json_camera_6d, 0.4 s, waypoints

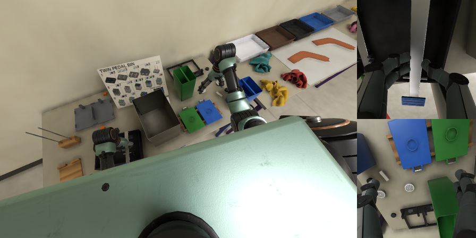R 202 -191 736, 0 42 91, -96 25 -12, 126, tips 0 -75 146, 12 74 147, -12 74 147. L -315 172 724, 0 42 91, 97 -20 9, 16, tips 0 16 145, 12 -17 146, -12 -17 146. Base. Camera 831, 0 -42 -91
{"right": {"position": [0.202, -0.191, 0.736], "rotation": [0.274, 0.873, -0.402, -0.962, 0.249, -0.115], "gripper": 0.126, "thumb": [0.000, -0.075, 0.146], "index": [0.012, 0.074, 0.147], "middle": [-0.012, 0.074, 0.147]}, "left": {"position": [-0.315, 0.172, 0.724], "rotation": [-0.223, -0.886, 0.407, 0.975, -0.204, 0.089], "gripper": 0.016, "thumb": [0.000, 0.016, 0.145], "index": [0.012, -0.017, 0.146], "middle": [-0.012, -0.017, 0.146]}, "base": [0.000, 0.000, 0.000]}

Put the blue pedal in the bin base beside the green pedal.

{"right": {"position": [0.202, -0.191, 0.736], "rotation": [0.274, 0.874, -0.401, -0.962, 0.249, -0.115], "gripper": 0.126, "thumb": [0.000, -0.075, 0.146], "index": [0.012, 0.074, 0.147], "middle": [-0.012, 0.074, 0.147]}, "left": {"position": [-0.315, 0.174, 0.728], "rotation": [-0.223, -0.885, 0.408, 0.975, -0.204, 0.090], "gripper": 0.001, "thumb": [0.000, -0.005, 0.134], "index": [0.012, 0.000, 0.139], "middle": [-0.012, 0.000, 0.139]}, "base": [0.000, 0.000, 0.000]}
